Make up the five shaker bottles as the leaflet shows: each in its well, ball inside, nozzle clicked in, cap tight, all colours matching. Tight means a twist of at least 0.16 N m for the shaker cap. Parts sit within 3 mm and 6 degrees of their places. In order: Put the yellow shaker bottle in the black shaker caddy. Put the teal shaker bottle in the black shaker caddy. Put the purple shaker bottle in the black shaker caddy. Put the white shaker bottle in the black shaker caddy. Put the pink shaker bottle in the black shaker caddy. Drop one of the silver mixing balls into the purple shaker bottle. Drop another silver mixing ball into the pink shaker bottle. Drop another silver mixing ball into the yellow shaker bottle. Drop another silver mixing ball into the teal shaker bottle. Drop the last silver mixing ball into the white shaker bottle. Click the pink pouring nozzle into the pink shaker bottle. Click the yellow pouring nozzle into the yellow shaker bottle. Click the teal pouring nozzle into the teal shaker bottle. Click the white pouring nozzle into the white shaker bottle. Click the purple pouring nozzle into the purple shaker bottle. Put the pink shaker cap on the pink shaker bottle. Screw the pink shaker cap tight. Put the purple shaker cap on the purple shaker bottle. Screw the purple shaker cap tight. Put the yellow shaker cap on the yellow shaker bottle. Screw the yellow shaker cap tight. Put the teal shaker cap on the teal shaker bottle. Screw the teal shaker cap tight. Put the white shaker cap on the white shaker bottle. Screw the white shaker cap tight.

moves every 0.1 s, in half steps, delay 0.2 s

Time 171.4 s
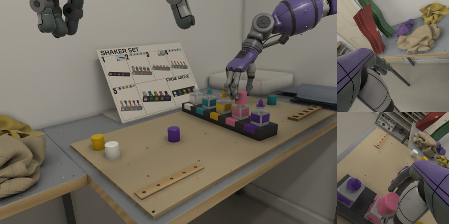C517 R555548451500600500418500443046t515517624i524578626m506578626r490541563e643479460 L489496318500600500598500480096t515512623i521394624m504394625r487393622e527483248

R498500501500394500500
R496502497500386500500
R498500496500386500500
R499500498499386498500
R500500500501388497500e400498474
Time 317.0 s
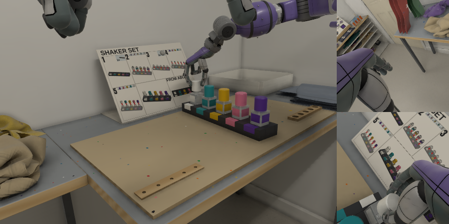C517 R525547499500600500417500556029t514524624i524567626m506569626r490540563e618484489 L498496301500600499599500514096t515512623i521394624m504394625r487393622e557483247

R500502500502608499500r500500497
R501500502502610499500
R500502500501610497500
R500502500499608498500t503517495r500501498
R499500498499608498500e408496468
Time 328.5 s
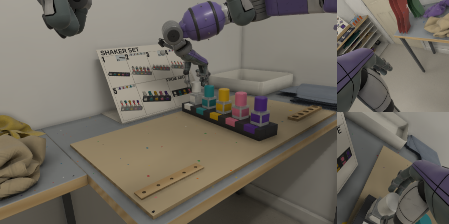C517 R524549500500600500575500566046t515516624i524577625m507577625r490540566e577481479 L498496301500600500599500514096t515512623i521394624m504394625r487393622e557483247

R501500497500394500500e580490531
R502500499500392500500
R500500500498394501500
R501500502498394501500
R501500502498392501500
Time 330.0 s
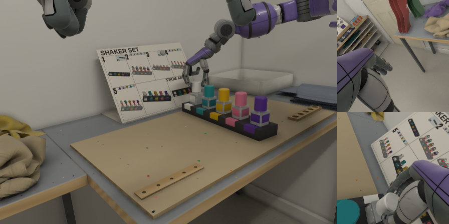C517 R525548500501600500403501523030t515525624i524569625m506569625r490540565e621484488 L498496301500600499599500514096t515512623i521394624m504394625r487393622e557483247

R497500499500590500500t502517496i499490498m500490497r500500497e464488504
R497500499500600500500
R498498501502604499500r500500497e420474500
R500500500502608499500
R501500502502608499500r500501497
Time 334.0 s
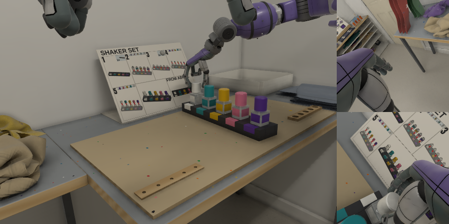C517 R525549499501600500405501531032t515523625i524569626m506570626r490540566e621484488 L498496301500600500599500514096t515512623i521394624m504394625r487393622e557483247

R498500501498504501500t500506498i499497499m500497498r500500499
R498502501499542498500t500513497i499492498m500492497r500500497
R500502500499566498500t501519495i499490497m500491496
R500500500500584500500r500500497
R498500501501596502500t503519495i499491498m499489497r500500497
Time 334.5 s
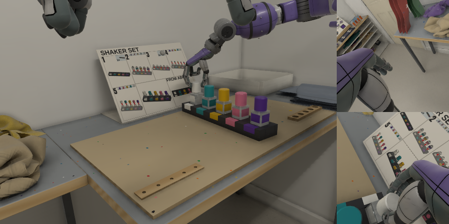C517 R525549499501600500409501541029t514524624i524568625m506569625r490540563e621484488 L498496301500600499599500514096t515512623i521394624m504394625r487393622e557483247

R498500501501604502500e431486501
R498500501500606500500i498491498r500500497
R498500501502608499500
R498502501501608497500m500490496r500501497e395482483
R498502501501608497500
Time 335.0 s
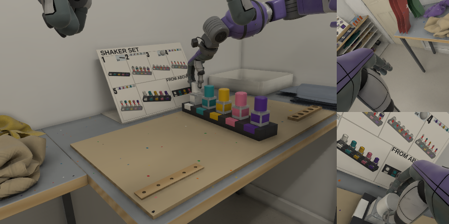C517 R525549500499600499466500594028t514525624i524567625m506568626r490540560e609482488 L498496301500600499599500514096t515512623i521394624m504394625r487393622e557483247

R500502500501610497500
R501502497499610498500r500501499e407498466
R500502500499610498500
R501500502499610498500
R502502499499610498500t504519495r499501499
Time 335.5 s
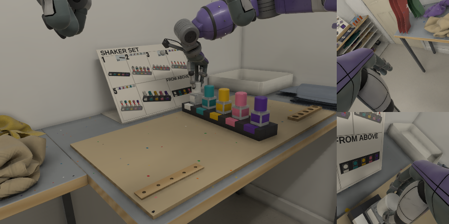C517 R525549500499600500558500581028t514524624i524567625m506568625r490542557e584480483 L498496301500600499599500514096t515512623i521394624m504394625r487393622e557483247

R501502497500610500500t502510498i499495499m500495498r500501500
R499502498500606500500t499500500i500499500m500499500r500499500
R499502498500584500500t500499500i500501500m500501500r501499501
R499502498500544500500t500499500i500502500m500501500
Rt501498500i500503500m500502500
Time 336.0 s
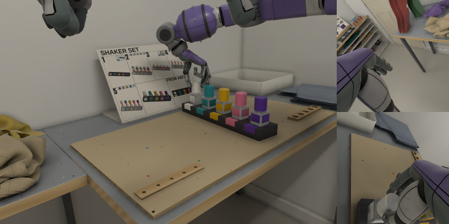C517 R525549499500600500600500492031t513523624i524568626m506569626r490542557e564487470 L498496301500600499599500514096t515512623i521394624m504394625r487393622e557483247

Rt501497500i500503500m500503500
Rt501493500i500508500m500507500r500499503
Rt501495500r499499505
Rr499499506
Ri500501500r500499505
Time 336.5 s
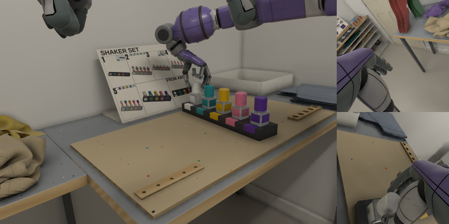C517 R525549499500600500599500488044t514517624i524576626m506576626r490541560e563488469 L498496301500600500599500514096t515512623i521394624m504394625r487393622e557483247

R501500502500480500500r500500504
R501500502500440500500
R501498502500408500500
R500498500500394500500
R500500500500392500500e562470539
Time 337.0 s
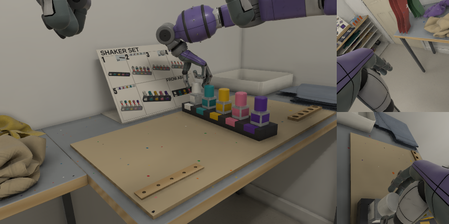C517 R525549500500600500597500524046t515516624i524577626m506577626r490540566e569484474 L498496301500600500599500514096t515512623i521394624m504394625r487393622e557483247

R500500500500394500500
R502500499500392500500
R501500497500390500500
R501500497500392500500
R501500497500392500500
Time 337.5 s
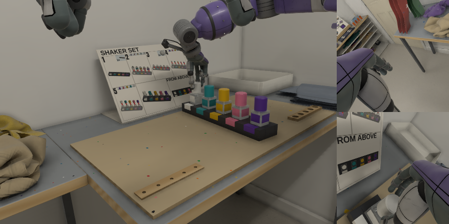C517 R525549500500600500535500594046t515516624i524577626m506577626r490541566e588479484 L498496301500600500599500514096t515512623i521394624m504394625r487393622e557483247

R500500500498392501500
R500500500498394501500
R500498500498392501500
R500500500500394500500
R501500502498400501500t500505500i500494500m500495500
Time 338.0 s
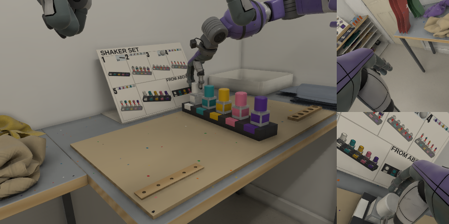C517 R525549499501600500442500582046t515516624i524577626m506577626r490541566e612483489 L498496301500600500599500514096t515512623i521394624m504394625r487393622e558483247

R502500504498412501500t500510500i500489500m500489500
R500498504498420501500t500512500i500487500m500487500
R499498503499440503500t500510500i500493499m500494499
R499500503499470503500t500502499i499497499
Rt501510497i499494498m500496497r500500499
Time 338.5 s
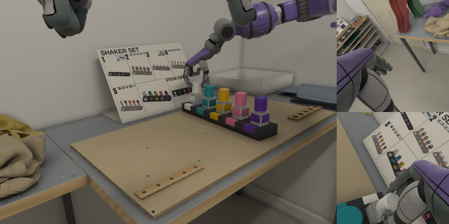C517 R525549499500600501402500520030t515523625i525568626m506567626r490541566e621484488 L498496301500600500599500514096t515512623i521394624m504394625r487393622e557483247

Rt501516495i498491497m500492497r500500497
Rt501519495i499490497m500492497
Ri499489497m500491497r500500497
Rr500500497
R499498498
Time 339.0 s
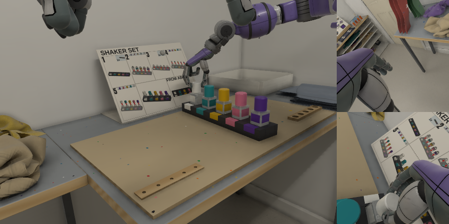C517 R525549500500600500401500517028t515524624i524568625m506567625r490541563e621484488 L498496301500600499599500514096t515512623i521394624m504394625r487393622e557483247

Rr500500497
hold
Rt501519495r500501497
hold
R500500500500504500500
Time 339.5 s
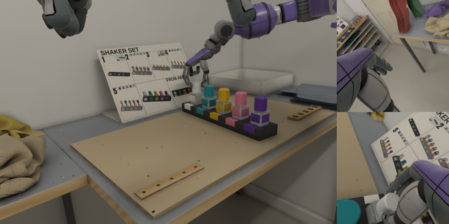C517 R525549499500600500401500517028t515524624i525567625m506567625r490541558e621484488 L498496301500600499599500514096t515512623i521394624m504394625r487393622e557483247

R500502500499530498500r500501499
R501502497499558498500
R499502498500576500500
R499502498501590502500
R500502500500600500500
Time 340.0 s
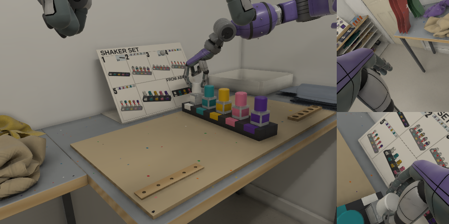C517 R525549499501600500413501549028t514524624i525567625m506567625r490542557e620484489 L498496301500600499599500514096t515512623i521394624m504394625r487393622e557483247

R500502500500606500500
R500502500502608499500t504519495r500501499e405486494
R500500500501610497500
R500500500501604497500
R499500498501590497500
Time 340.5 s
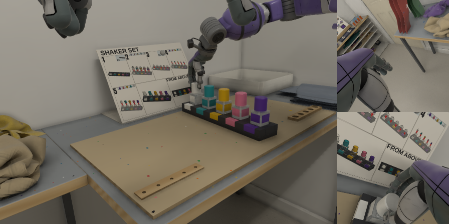C517 R525549500499600499487500599028t514524624i525567625m506567625r490543556e601482488 L498496301500600499599500514096t515512623i521394624m504394625r487393622e557483247

R499500498501576497500
R499500498499570498500
R499502498499568498500
R499502498499568498500
R500502500500566500500t505519495
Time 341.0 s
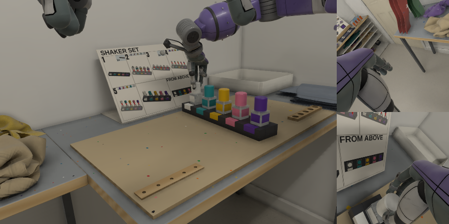C517 R525549499500600500554500584028t514524624i525567625m506567625r490543556e584483482 L498496301500600499599500514096t515512623i521394624m504394625r487393622e557483247

R500502500500568500500
R500502500499566498500e455502473
R500502500499566498500
R499500503502566499500e459504471
R501502502502568499500
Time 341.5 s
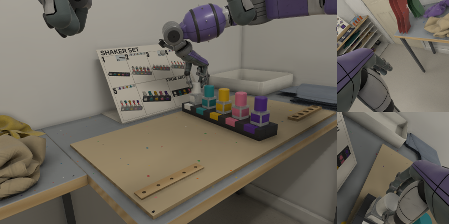C517 R525549499500600499592500539028t515524624i525567625m506567625r490543556e572485476 L498496301500600499599500514096t515512623i521394624m504394625r487393622e557483247

R499500503500568500500t503519495i498489497m500493498
R500502500500566500500
R500502500500560500500
R500502500500538500500
hold
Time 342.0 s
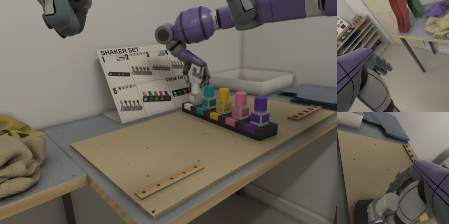C517 R525549499500600500598500481028t514524624i525567625m506567625r490543556e562489468 L498496301500600499599500514096t515512623i521394624m504394625r487393622e557483247

hold
Rt505518496i498490498
R499500503t503509498i499495499m500496499
Rt500499500i500500499m500500501
R500500500i500501500m500501500
R500500500t500498500i500501500m500501500
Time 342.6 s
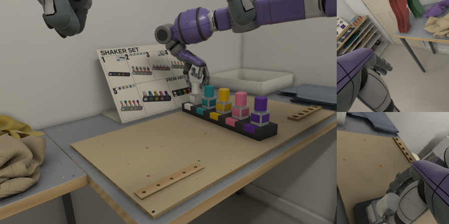C517 R525549499500600500597500475029t514524624i525568626m507568626r490543556e560490466 L498496301500600500599500514096t515512623i521394624m504394625r487393622e557483247

Rt500498500i500502500m500502499
R500500500500494500500t500497500i500503500m500503500
R500500500500466500500t501494500i499508500m500509499r500498504e525480523
R500498500500436500500t501496500m500507500r500499505
R502500499500416500500t501497500r500499505
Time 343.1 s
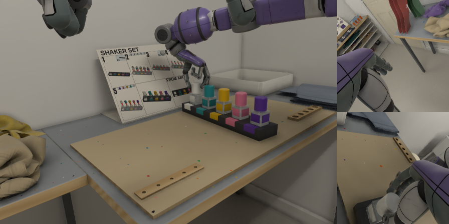C517 R525549499500600500598500479036t513520624i525571625m507571626r490543556e562488468 L498496301500600500599500514096t515512623i521394624m504394625r487393622e557483247

R500500500500404500500r500499506
R500500500500392500500e558464540
R501500497500390500500r500499504
R503500496498388501500
R501500497498388501500
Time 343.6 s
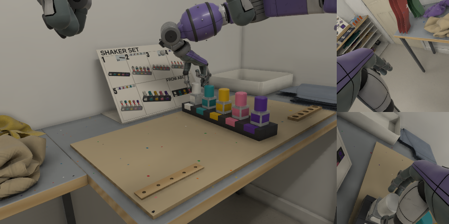C517 R525549500500600500581500558046t514516624i524577626m507577625r490541564e577479479 L498496301500600500599500514096t515512623i521394624m504394625r487393622e557483247

R500500500500386500500
R499500498500386500500
R501500497498390501500
R502500499498388501500
R500500500498390501500
